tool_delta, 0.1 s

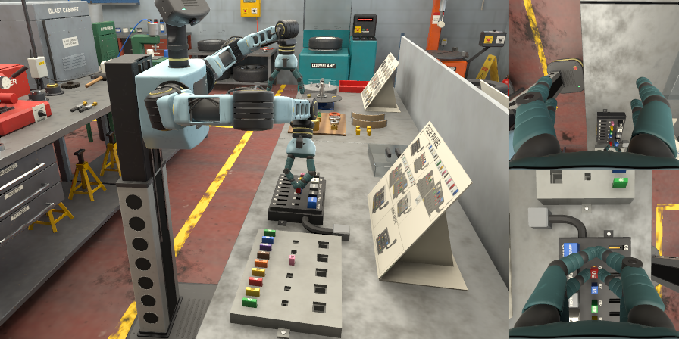R 123 513 1056, -9 90 -43, -98 -1 19, 0, tips 19 -2 129, 19 6 132, -19 11 130, -19 -10 130. L 116 345 1554, 0 100 0, 98 0 -19, 112, tips 19 66 131, 19 -66 131, -19 -66 131, -19 66 131. Base. Camera 1473, 0 40 92, 100 1 0

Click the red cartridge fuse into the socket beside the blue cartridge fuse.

R492500511500499500500t500525482i500459465m500462471r500538470 L500500500 B500500500
